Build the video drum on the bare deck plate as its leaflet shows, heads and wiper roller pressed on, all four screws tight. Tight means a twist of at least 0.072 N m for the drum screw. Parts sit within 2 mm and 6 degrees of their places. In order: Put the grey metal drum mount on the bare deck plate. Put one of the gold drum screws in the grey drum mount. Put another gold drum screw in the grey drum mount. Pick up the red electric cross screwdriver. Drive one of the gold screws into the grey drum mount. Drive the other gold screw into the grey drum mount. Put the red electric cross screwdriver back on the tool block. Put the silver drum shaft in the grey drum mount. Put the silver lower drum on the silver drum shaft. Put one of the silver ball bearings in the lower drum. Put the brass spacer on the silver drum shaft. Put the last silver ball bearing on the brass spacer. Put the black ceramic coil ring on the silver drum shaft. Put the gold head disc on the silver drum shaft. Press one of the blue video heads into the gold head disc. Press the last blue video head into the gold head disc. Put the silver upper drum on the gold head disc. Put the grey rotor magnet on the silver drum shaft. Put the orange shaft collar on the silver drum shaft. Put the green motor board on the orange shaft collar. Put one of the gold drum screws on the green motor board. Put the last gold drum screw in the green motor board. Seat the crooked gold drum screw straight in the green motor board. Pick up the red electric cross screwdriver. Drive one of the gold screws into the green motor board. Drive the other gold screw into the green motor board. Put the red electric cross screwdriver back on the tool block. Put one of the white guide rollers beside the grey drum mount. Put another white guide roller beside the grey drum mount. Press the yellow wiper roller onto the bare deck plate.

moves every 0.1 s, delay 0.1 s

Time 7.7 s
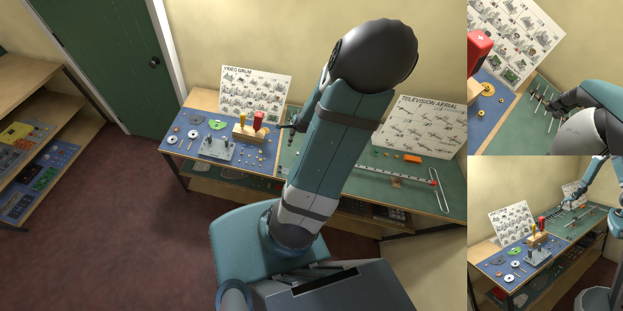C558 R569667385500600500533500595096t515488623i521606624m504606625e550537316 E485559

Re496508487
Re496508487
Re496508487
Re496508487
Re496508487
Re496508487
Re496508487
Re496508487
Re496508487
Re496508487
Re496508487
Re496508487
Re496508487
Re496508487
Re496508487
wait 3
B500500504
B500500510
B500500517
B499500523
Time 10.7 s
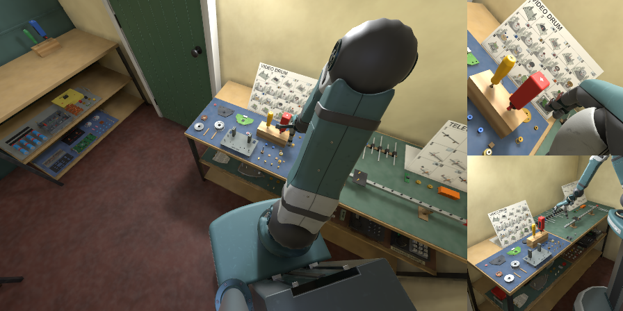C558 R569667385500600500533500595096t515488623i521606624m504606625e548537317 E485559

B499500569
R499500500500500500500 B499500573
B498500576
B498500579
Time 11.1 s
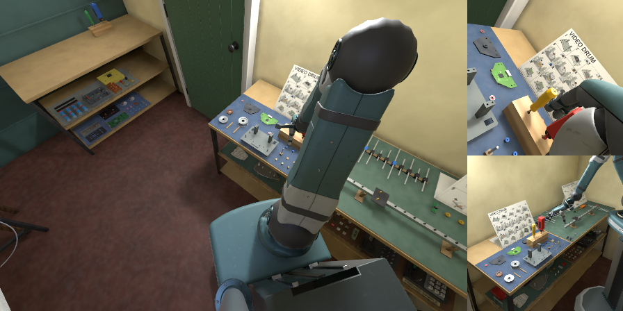C558 R569667385500600500532500595096t515488623i521606624m504606625e548537316 E485559

B498500582
B499500584
B499500584
B498500585
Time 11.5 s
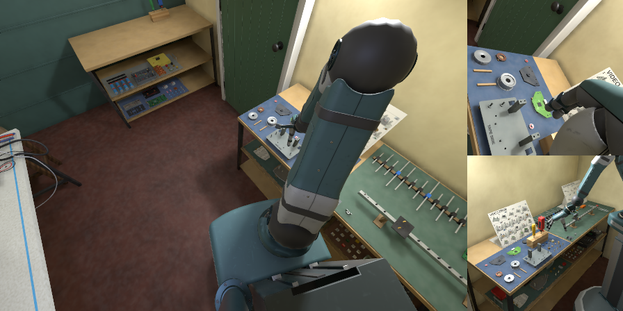C558 R569667385500600500532500595096t515488623i521606624m504606625e548537317 E485559

B498500586
B498500587
B499500587
B499500586
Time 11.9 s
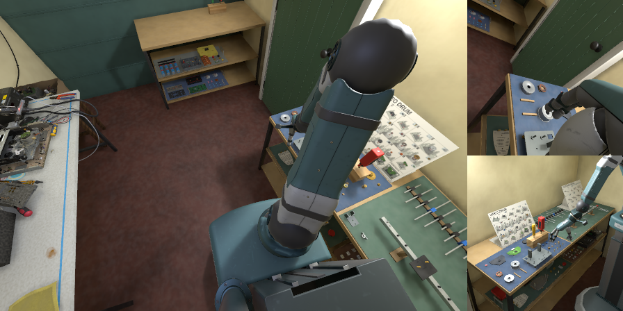C558 R569667385500600500532500595096t515488623i521606624m504606625e548537317 E485559

B498500584
B498500582
B498500580
B499500578
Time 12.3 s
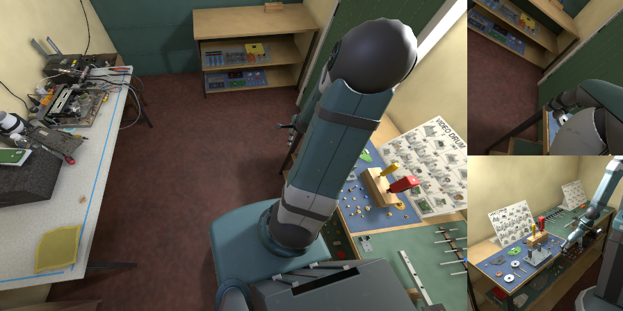C558 R569667385500600500532500595096t515488623i521606624m504606625e548537317 E485559

B499500575
B499500571
B498500566
B498500562
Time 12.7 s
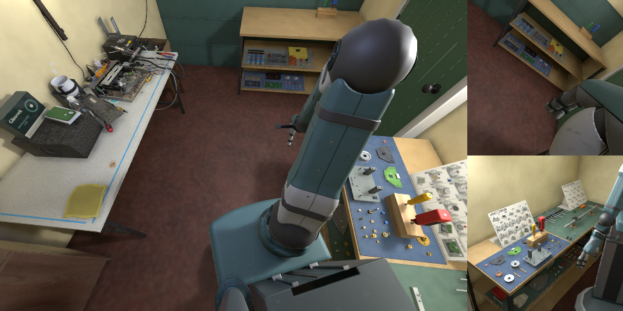C558 R569667385500600500532500595096t515488623i521606624m504606625e548537316 E485559

B499500558
R500500500 B499500554
B499500548
B499500543
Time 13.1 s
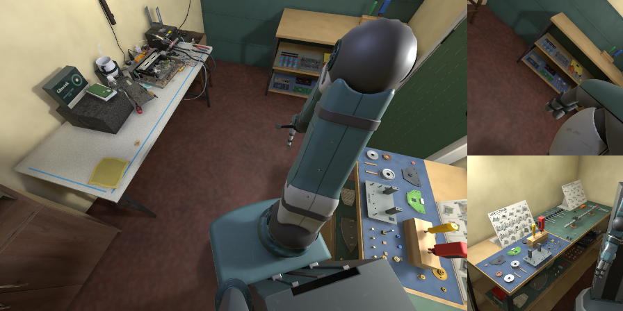C558 R569667385500600500533500595096t515488623i521606624m504606625e549537316 E485559

B499500537
R501500500 B499500531
B500500525
B500500519
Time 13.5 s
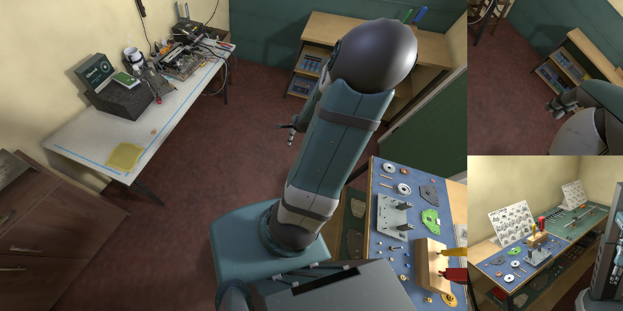C558 R569667385500600500533500595096t515488623i521606624m504606625e549537316 E485559

B500500513
B500500506
B501500500
B502500493
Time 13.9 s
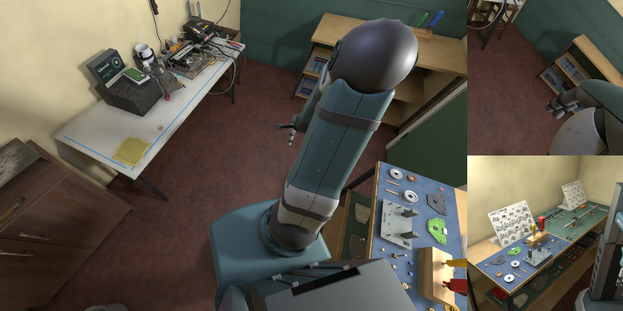C558 R569667385500600500533500595096t515488623i521606624m504606625e550537316 E485559

B505500485
B507500476
R501500501 B510500469
B513499463
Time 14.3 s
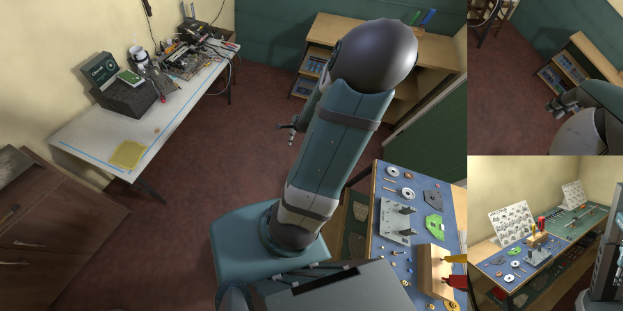C558 R569667385500600500533500595096t515488623i521606624m504606625e550537317 E485559

R501500500 B515499456
B517499450
B519499445
B521499439
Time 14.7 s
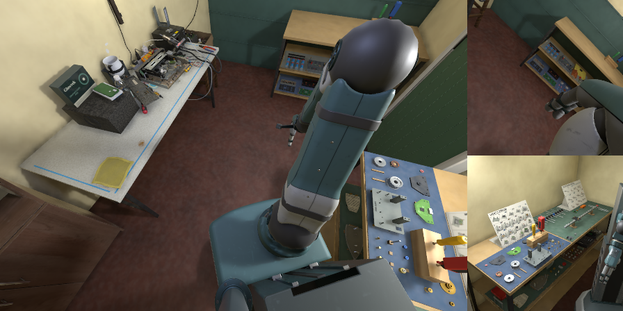C558 R569667385500600500533500595096t515488623i521606624m504606625e551537317 E485559

B522499434
R501500500 B524498429
B525498425
B526498423
